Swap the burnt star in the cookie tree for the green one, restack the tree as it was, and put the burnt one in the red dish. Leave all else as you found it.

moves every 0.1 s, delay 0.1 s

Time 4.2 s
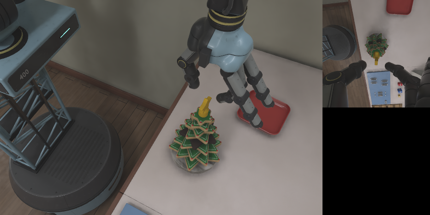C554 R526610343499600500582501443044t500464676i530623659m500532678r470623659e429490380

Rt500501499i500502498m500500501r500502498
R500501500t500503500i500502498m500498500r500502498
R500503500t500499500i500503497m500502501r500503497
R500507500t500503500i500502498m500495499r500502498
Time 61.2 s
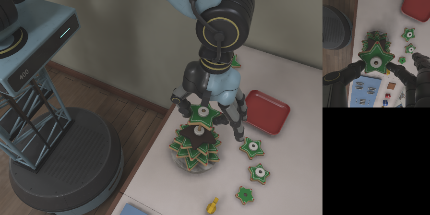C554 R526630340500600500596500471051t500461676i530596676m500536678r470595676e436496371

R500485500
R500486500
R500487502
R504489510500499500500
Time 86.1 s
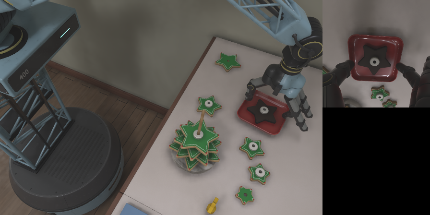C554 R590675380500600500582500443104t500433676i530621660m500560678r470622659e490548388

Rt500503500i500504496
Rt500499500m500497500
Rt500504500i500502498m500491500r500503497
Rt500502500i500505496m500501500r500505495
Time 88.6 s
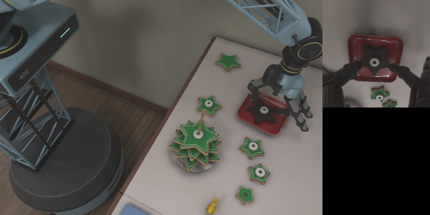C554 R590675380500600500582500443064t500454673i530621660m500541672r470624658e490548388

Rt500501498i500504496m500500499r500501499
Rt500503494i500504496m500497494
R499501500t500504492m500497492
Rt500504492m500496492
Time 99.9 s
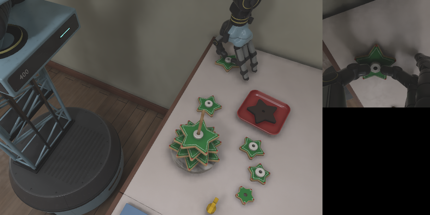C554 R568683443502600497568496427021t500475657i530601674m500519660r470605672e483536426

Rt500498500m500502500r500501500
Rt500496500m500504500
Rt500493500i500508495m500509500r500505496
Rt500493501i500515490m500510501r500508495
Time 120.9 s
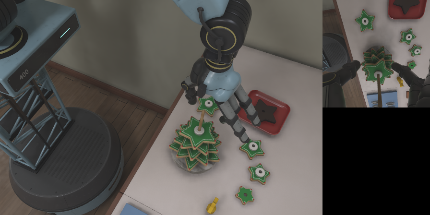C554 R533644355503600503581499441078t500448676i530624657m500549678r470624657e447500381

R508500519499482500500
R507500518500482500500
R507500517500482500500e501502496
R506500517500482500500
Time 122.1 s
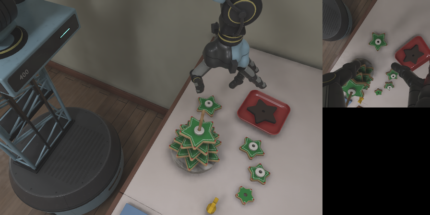C554 R542646378501600501598499519077t500449676i530624657m500549678r470624657e452504381

R504516512499482500500t500501500
R504518511500482500500m500501500
R504521508500481500500
R503523505500481500500t500501500
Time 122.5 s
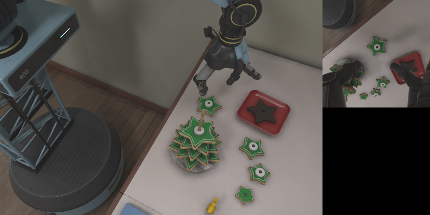C554 R543653383500600501589500545074t500450676i530624657m500547678r470624657e457508380

R501527504499482500500
R501530503499483499500t500501500m500499500
R501534502500489499500t500503500i500500499m500495500
R500534501500495500500t500501500i500501499m500499500
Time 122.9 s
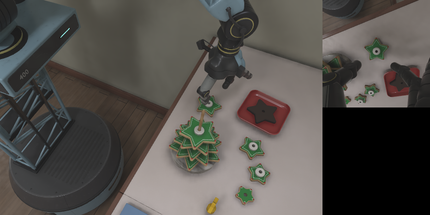C554 R544664385500600500574501567073t500450676i530624658m500547678r470624657e463514377

R500529500i500503497
R500523500i500503497
R499516500500500499500i500504496
R499510500
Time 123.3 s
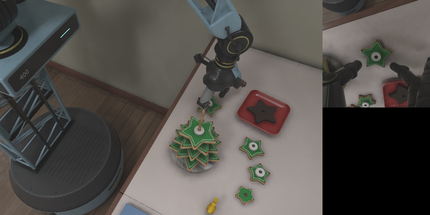C554 R545677385499600500571501571070t500452676i530622659m500545678r470624657e469521376

R500504500
hold
hold
hold
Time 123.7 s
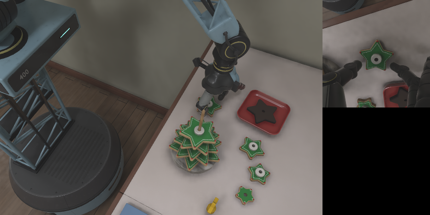C554 R545680385500600500571500571071t500452676i530622660m500546678r470624657e471522376

R499501500i500503497m500499500
R499502501t500502500
R499503501t500503500i500502498m500496500
R498504501t500501500i500503497m500499500
R498504500t500502500m500497500
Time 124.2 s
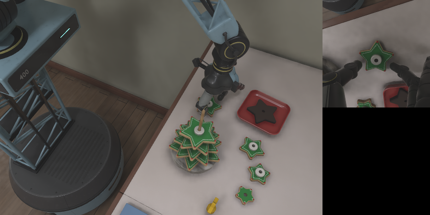C554 R544680385500600500571500571068t500453676i530621660m500544678r470624657e471522376

R499503500i500504496m500499500
R500503500t500503500i500504496m500496500
Rt500501500i500503497m500501500
R500501500t500501500i500503497m500501500
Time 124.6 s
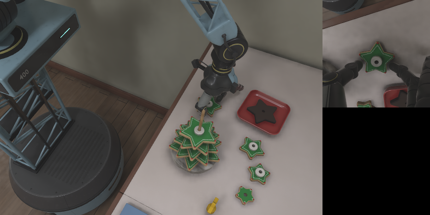C554 R544682385500600500571500571064t500454676i530620661m500542678r470624657e471523376

Rt500502500i500505495m500498500
Rt500505500m500494500
Rt500508500m500490500
Rt500505500m500495500
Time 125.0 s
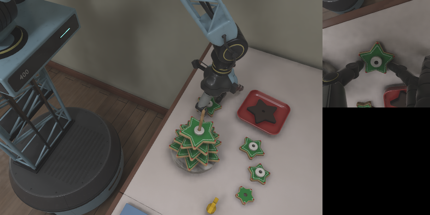C554 R544682385500600500571500571058t500457676i530619662m500539678r470624657e472523376

Rt500501500m500499500
Rt500503499i500505496m500494499
Rt500507498i500501499m500488497r500496503
Rt500510498i500496503m500484496r500492507
Ri500493506r500493506
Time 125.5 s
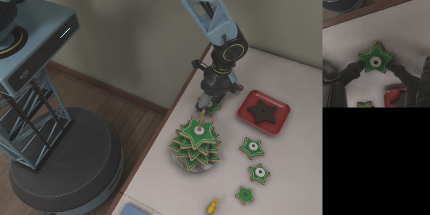C554 R544682385500600500571500571052t500460676i530620661m500535678r470623659e472523376

Rt500511498i500494505m500485496r500492506
Ri500496503r500491506
Ri500496503r500493505
Rr500492505
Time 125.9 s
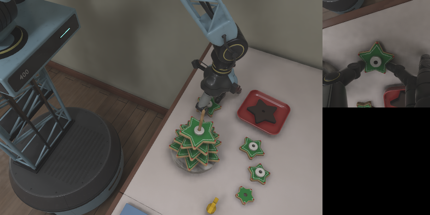C554 R544682385500600500571500571050t500461676i530611668m500535678r470612667e472523376

Rr500492505
R500499500
R500497500i500499501r500495503
R500494500
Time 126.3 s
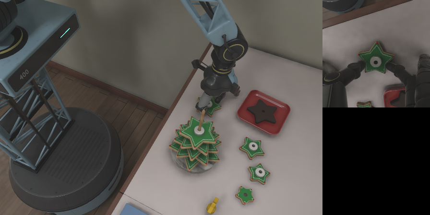C554 R544682385500600500571500571050t500461676i530609670m500535678r470604672e472523376

R499492500
R499494500t500507499i500501499m500489498
R500496500t500507499i500503498m500492499r500501499
R501497500t500508499i500503498m500491499r500500499
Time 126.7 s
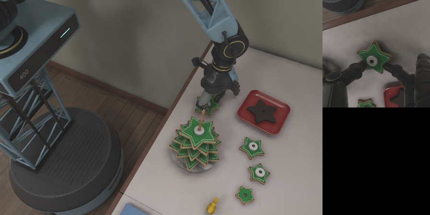C554 R544680385500600500571500571038t500466675i530606672m500527676r470601674e470522377

Rt500507499i500503498m500492499r500499500
Rt500505499i500501499m500495499r500496502
Rt500503499i500502498m500497499r500497501
Rt500502500i500506496m500499500r500503498
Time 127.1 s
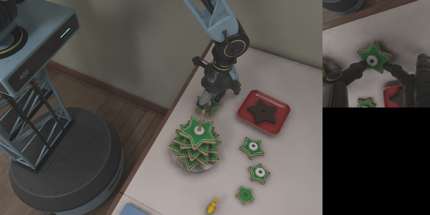C554 R544679385500600500571500571038t500466676i530606671m500527677r470599674e470521376

R500497500t500501500i500510493m500500501r500509495
R500495500i500511492r500512493
R499493500i500509493m500499500r500512493
R499493500t500499500i500509493m500503500r500516489
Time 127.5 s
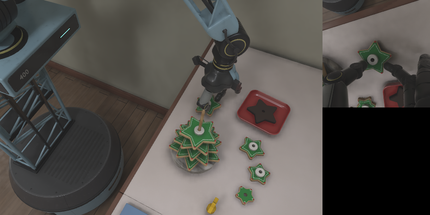C554 R544678385500600500571500571039t500466676i530611668m500528678r470606671e469521376

R500490500t500499500r500514490
R500487500r500510492
R500481500i500505496
R500476500i500505496
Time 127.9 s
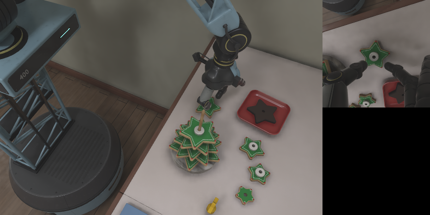C554 R544674385500600500571500571042t500466676i530618663m500531678r470623658e467518377

R500469500i500505496r500503497
R500465499500501500500i500505496
R500459499500505500500
R499456500500510500500
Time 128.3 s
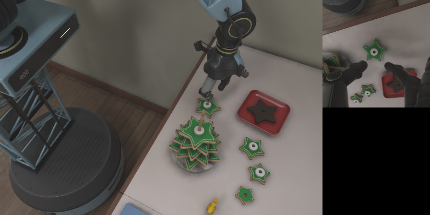C554 R544662385500600500571500570042t500466676i530623659m500531678r470622659e461512377

R499456501500514501500i500502498
R499459500500517501500
R500463497501518501500
R499465494501519501500
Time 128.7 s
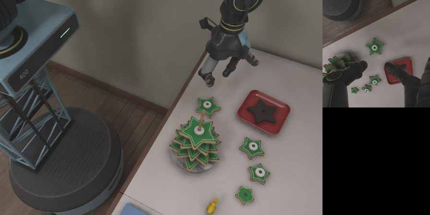C554 R544643385500600499583500556042t500466676i530623659m500531678r470622659e452504381

R497468490500519500500
R496471488500518500500
R494474485500518500500
R493477481500518501500
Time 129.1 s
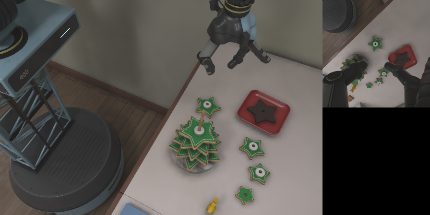C554 R543630382501600500595499531042t500466676i530623659m500531678r470622659e445498384

R491481478500518501500
R489484475500518501500
R488489471500518500500
R487492467500518500500
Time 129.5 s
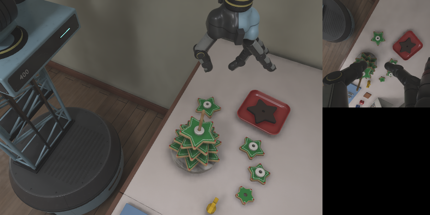C554 R539621373500600500600500505042t500466676i530623659m500531678r470622659e439495384

R486496463500518500500
R485498461500517500500
R484499460500513501500
R485500463500508501500
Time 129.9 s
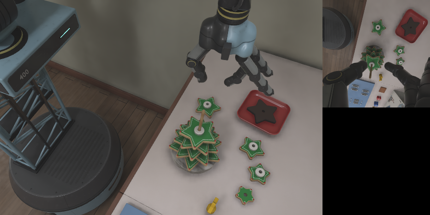C554 R533619358500600500598500478042t500466676i530623659m500531678r470622659e435493382

R487501467
R488501472500501500500
R491504478
R494508485
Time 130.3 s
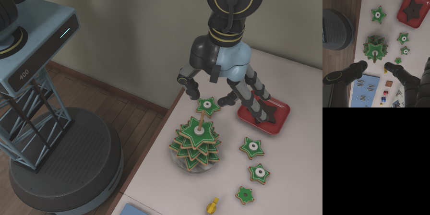C554 R528619344500600501596500471042t500466676i530623659m500531678r470622659e433493378

R497509492
R498507497499500500500
R499503500
R500501501
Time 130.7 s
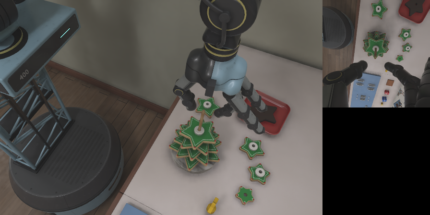C554 R526622339500600500596500471042t500466676i530623659m500531678r470622659e434494376

hold
hold
R501500503
R503500507
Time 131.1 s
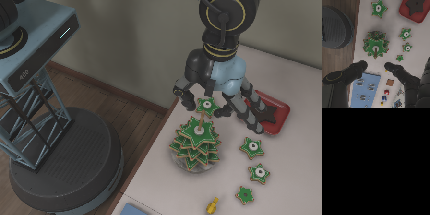C554 R526623340500600500596500471042t500466676i530623659m500531678r470622659e434494376

R505500513
R507499519m500501500
R510499526500497500500
R513500531500494500500t500498500m500502500
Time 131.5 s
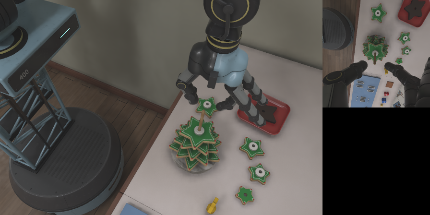C554 R528623346500600500596500471042t500466676i530623659m500532678r470622659e435494378

R515502536500489500500m500502500
R515503539500485499500
R514505537500483499500t500497500m500503500
R513508534501482499500t500498500m500502500
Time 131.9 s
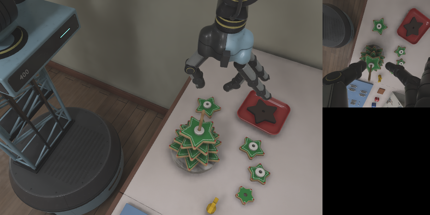C554 R534624361500600500599500489046t500464676i530623659m500534678r470622659e437494381

R513512530501482500500t500496500m500504500
R512515528500482500500t500498500m500501500
R510519526500481499500t500496500m500504500
R508523523501481499500t500498500m500502500
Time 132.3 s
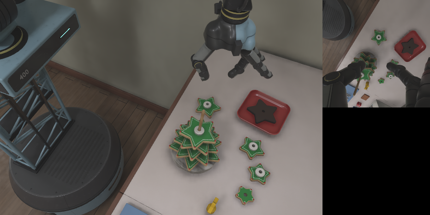C554 R540629374500600500599500516052t500461676i530623659m500537678r470622659e442496383

R507526517501482499500t500495500m500505500
R506528514500482499500t500498500m500501500
R504531512500482499500t500495500m500504500
R503534509500482499500t500498500m500502500
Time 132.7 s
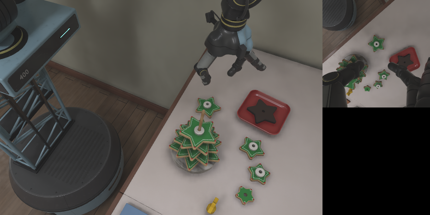C554 R542640381501600501591499542059t500458676i530623659m500540678r470622659e448501382

R502539505500482499500t500495500m500505500
R501543504500483499500
R500545502500487499500
R500546501500492499500
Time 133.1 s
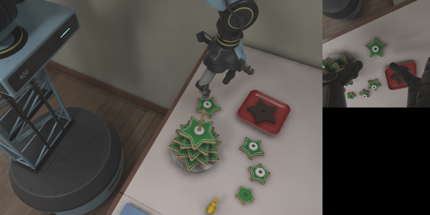C554 R543657384501600501577498563067t500454676i530623659m500544678r470622659e457508378

R500542500500496499500
R500537499
R499529499
R499522499
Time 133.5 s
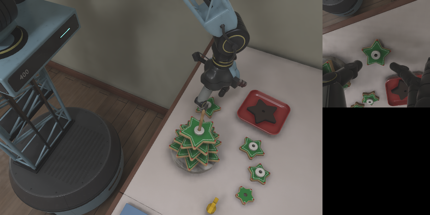C554 R543674384502600501574498568069t500453676i530623659m500545678r470622659e466517376

R500515500500500500500
R500510500
hold
hold
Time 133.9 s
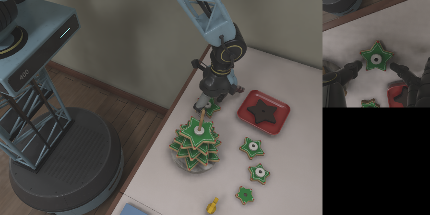C554 R543681383501600501574498567069t500453676i530623659m500545678r470622659e470521375

hold
hold
R500501500t500501500i500502498m500499500r500503498
R500502501t500503500i500501499m500495499r500502498
R500503501t500501500i500502498m500499500r500502498
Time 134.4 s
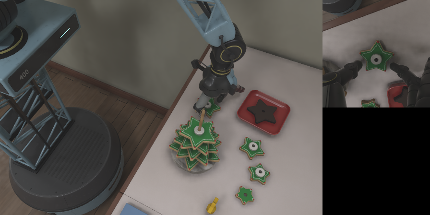C554 R543681384502600501574498567068t500453676i530623659m500545678r470623658e470521376

R500504501m500499500r500501499
R500503500t500504500i500502498m500495500r500499501
R500503500t500501500i500503497m500499500r500501500
R500502500t500502500i500503497m500497500
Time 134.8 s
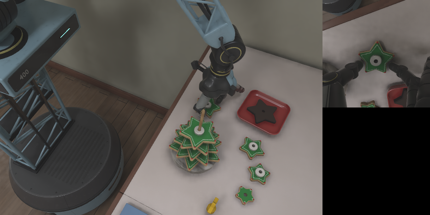C554 R543682384502600501574498567062t500455676i530621660m500541678r470624657e471522376

R500502501i500505496m500501500
hold
Ri500503497
R500501500
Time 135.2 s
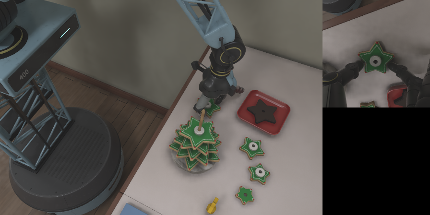C554 R543683384501600501574498567061t500456676i530625657m500541678r470624658e471523376

hold
Rt500502500
R500502500
R500502500501500499500
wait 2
Rt500502501
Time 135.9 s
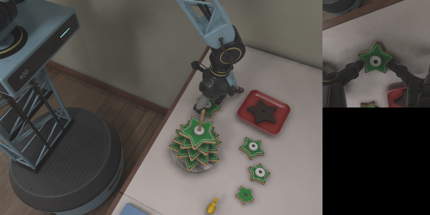C554 R543683384502600501574498567061t500456676i530625656m500541678r470624658e471523376

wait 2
R500503500500500500500
R500503501499500501500t500503500m500499500
R501503501499500501500t500506499m500495500
hold
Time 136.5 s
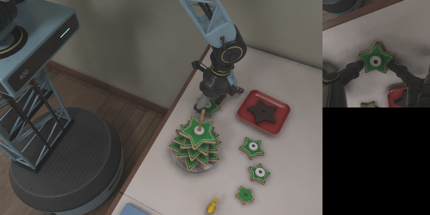C554 R543683384500600500574500567060t500457676i530625656m500540678r470624658e471523377

Rt500505500
Rt500501500m500500501
Rt500503499i500497502m500493499r500499500
Rt500507499i500493506m500487498r500496503
